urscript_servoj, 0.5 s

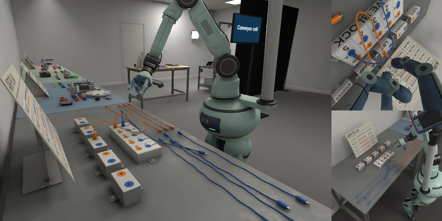R joints 37 23 127 87 57 -142, 446 -101 178, 63 53 -58, 53 26 81, 26, tips 0 28 103, 15 9 146, -15 9 146. Torso joints 286. Base. Camera 827 714 390, -53 -79 -30, -83 55 1
servoj([0.6477, 0.4015, 2.2184, 1.5208, 0.9962, -2.4815])
rq_move(208)
set_thumb([0.000, 0.028, 0.103])
set_index([0.015, 0.009, 0.146])
set_middle([-0.015, 0.009, 0.146])
set_torso([0.286])
set_base([0.000, 0.000, 0.0000])

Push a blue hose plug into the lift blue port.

servoj([0.4120, 0.2700, 2.3046, 1.3036, 0.9362, -1.4456])
